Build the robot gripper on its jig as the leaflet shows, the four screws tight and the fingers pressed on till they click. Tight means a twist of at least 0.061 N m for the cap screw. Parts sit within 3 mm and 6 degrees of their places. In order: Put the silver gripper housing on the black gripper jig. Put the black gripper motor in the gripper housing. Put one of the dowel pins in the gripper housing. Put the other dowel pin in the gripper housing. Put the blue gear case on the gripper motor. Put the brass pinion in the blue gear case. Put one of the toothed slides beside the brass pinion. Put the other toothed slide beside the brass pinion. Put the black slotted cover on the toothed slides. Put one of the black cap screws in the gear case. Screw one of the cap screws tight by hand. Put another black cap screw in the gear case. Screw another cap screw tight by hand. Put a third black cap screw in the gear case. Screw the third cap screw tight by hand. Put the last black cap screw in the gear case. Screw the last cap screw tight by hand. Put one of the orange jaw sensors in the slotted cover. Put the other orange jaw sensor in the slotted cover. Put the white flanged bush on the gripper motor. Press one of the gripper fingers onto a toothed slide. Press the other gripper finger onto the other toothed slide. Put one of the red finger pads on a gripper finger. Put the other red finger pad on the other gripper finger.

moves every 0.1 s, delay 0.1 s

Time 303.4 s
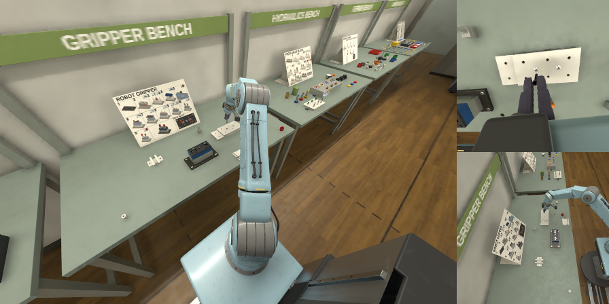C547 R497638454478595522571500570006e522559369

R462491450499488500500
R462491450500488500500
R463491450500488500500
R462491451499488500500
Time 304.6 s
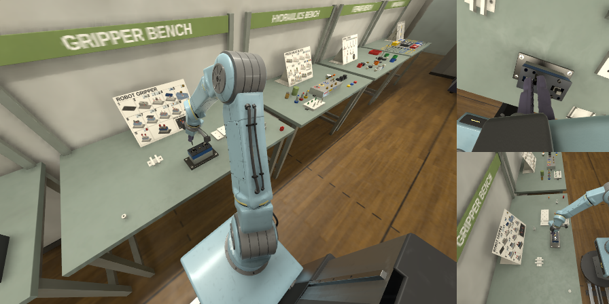C547 R453630396472595511537500593006e507530339

R499504499
hold
hold
hold
hold
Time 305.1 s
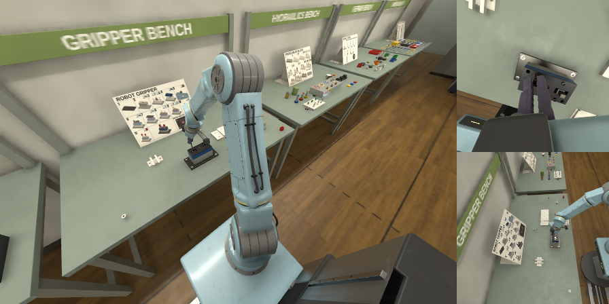C547 R452632396471595511537501593006e507531340

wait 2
R501502500
R501503499
R502503499
R501503499
R501503500
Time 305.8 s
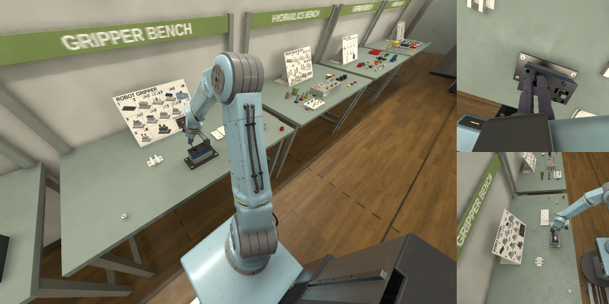C547 R453633395471595511537501593006e507531340

R500502500
R500502500
R500503500
hold
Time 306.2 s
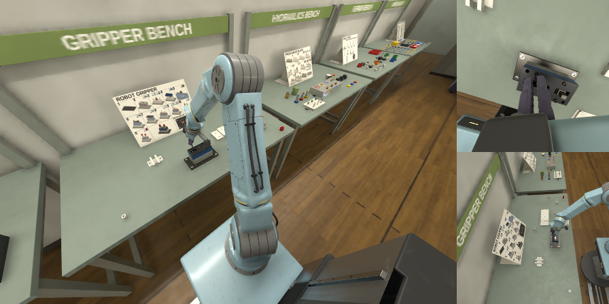C547 R453634395471595511537501593006e507532341

R500502500
R500502500
R500502500
R500502500
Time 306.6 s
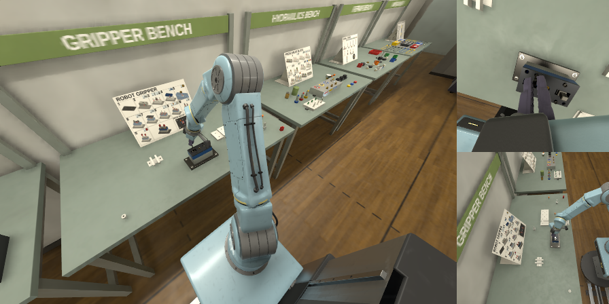C547 R453635395471595511537501593006e507532341

R500502500
R500502500
R500502500
R500503500
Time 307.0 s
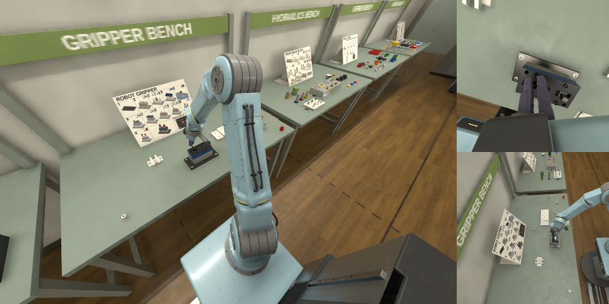C547 R453636395471595511537501593006e506532342

R500505500
R500506500
R500505500
R500505500
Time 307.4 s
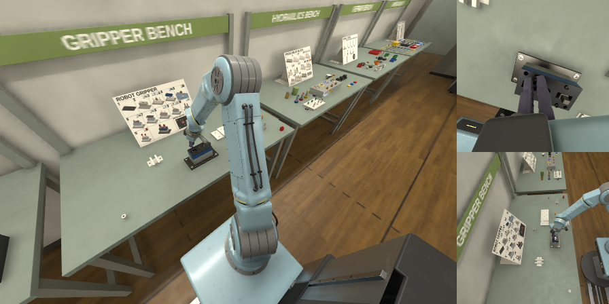C547 R453638395471595511537501593006e506533343

R500505500
R500506500
R500505500
R500504500
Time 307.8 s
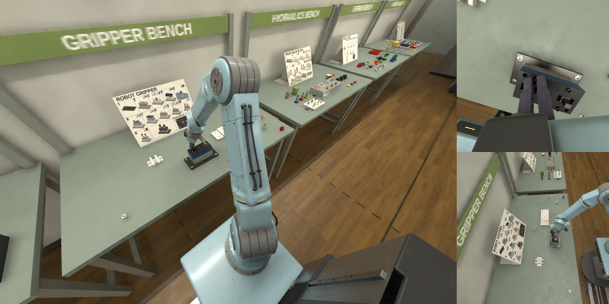C547 R453641395471595511537501593006e506534344

R500503500
R500502500
R500502500
hold
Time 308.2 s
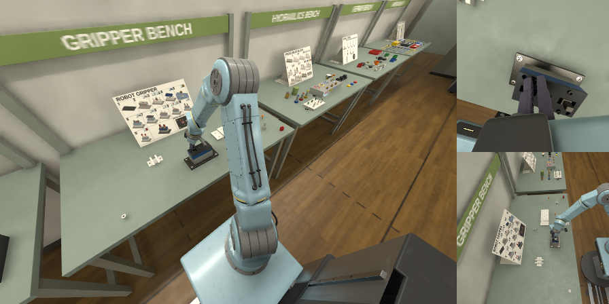C547 R453642395471595511537501593006e505535345

hold
R500502499497494491515
R500502498495488483505
R501502499494487480500
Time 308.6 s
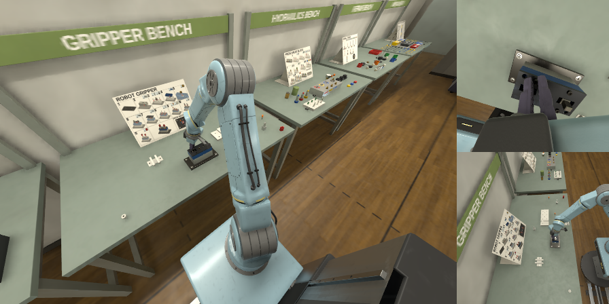C547 R453642395479598507531500595012e503535345

R504501500495492481488
R501500501496517488500
R499500501498544496500
R498500501500557499500
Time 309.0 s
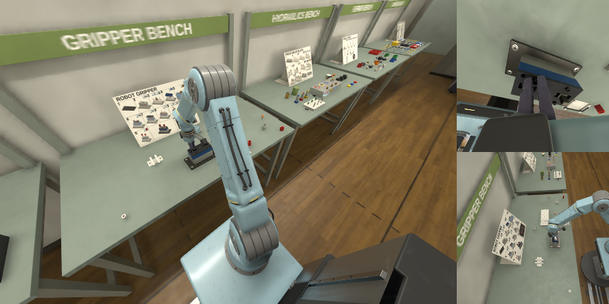C547 R454643395501600499541500591007e492538345

R498500501500559500500
R499500502500559500500e485501493
R499500502500558500500
R499500502500559500500
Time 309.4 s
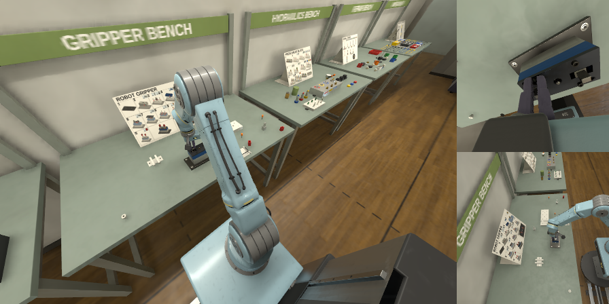C547 R453643396501600499597499525006e484538341

R500500502500551500514
R499500500500509500505
R498500499500465500500
R500500499500445500500
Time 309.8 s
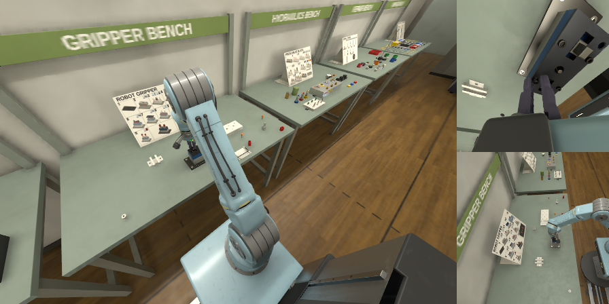C547 R453643396501600500599499487012e479539339

R501500498500441500500
R501500497500441500500
R502500497500441500500
R502500499500442500500
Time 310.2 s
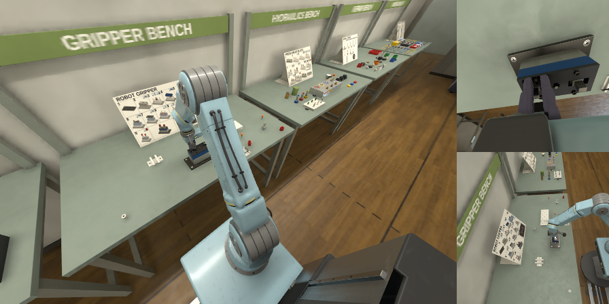C547 R453643395501600500573500569012e487538342

R502500500500449500488
R501500501500491500500
R499500501500535500500
R499500501500556500500
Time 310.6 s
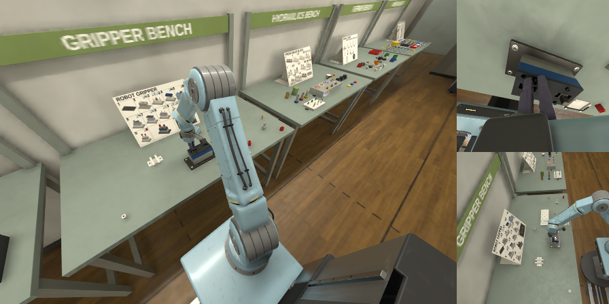C547 R454643395501600499541500591007e492538345

R499500501500560500500
R499500501500559500500
R499500502500559500500
R500500502500559500500
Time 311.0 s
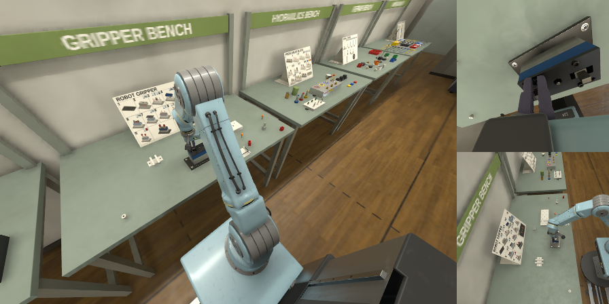C547 R453643396501600500597499525007e484538341

R500500501500550500515
R499500500500509500504
R499500499500465500500
R500500499500445500500
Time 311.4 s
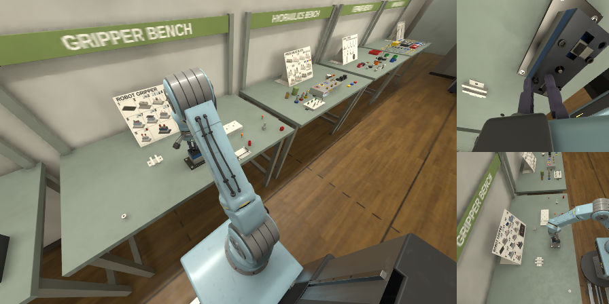C547 R453643396501600500599499487015e479539338

R500500497500440500500
R501500497500441500500
R502499498500442500500
R502500499500441500500
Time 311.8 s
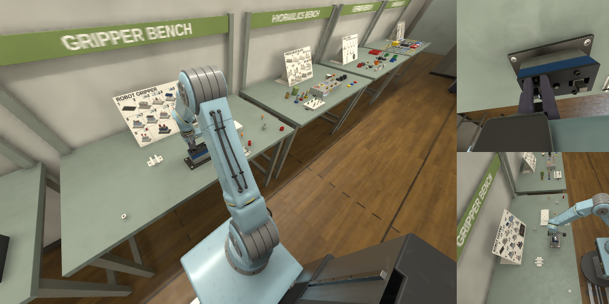C547 R453643395501600499572500569011e487538342

R502500500500450500489
R501500501500490500500
R499500501500535500500
R499500501500556500500
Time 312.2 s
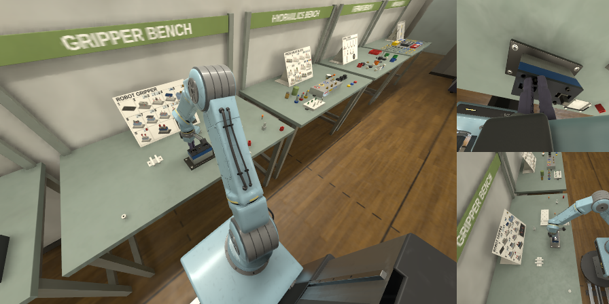C547 R454643395501600499542500591007e492538345

R499500501500559500500
R499500501500559500500
R499500502500558500500
R499500502500558499500
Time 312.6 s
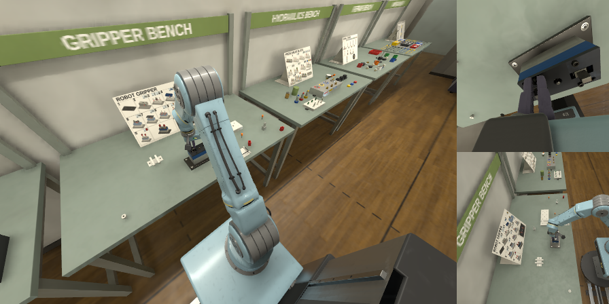C547 R453643396501600499597500525006e484538341

R500500502500551499515
R499500500500509500505
R498500499500465500500
R498500498500445500500
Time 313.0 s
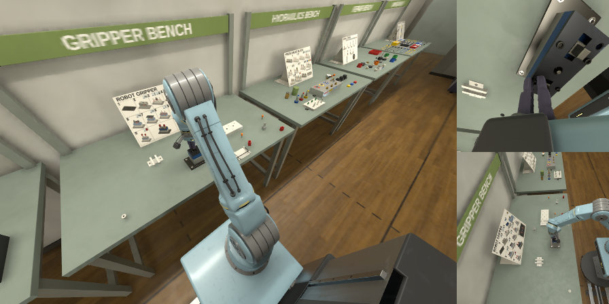C547 R453643396501600499599499487006e479539338

R499500498500440501500
R500500497500439501500
R502499498500441500500
R502499499500442500500
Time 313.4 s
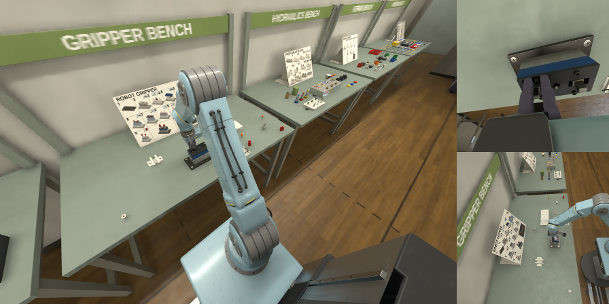C547 R453643395501600500573500569012e487538342

R503500500500449500488
R502500501500491500500
R499500501500535500500
R498500501500556500500
